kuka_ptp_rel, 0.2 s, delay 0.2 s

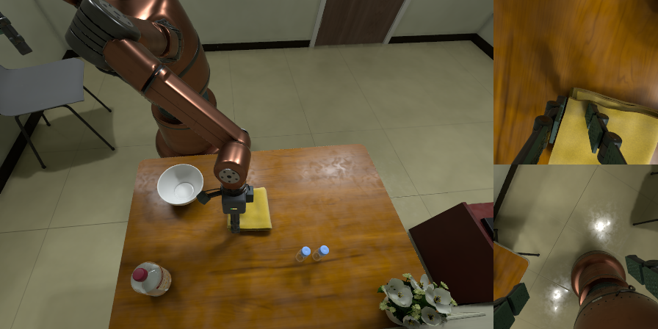R joints 153 39 -91 74 -45 100 -112, 504 80 391, 0 0 -100, 0 -100 0, 138. L joints 141 59 120 103 68 48 11, 414 769 38, 13 11 -99, -74 -65 -17, 34. Torso joints 122. Camera 586 941 739, -43 -33 -84, -63 77 1

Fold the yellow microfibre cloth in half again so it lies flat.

L: PTP_REL {A1 0.37, A2 -0.12, A3 -0.29, A4 0.57, A5 0.11, A6 -0.12, A7 -0.43}
L: GRIP(23.8)
